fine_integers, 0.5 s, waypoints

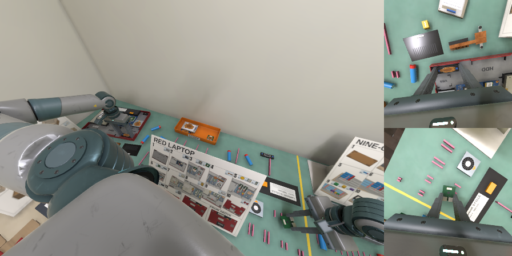R 409 -216 40, -3 14 -99, 76 65 7, 32. L 227 688 29, 0 0 -100, -47 88 0, 69. Base. Head 40 49. Camera 113 52 658, 50 43 -75, 64 -76 0
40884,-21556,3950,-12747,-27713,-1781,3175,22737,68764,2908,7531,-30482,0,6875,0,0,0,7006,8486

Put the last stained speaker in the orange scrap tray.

40877,-21535,3960,-12742,-27707,-1792,29,22703,68795,5215,7530,-30477,6,5883,-1,-1,-3,7004,8486
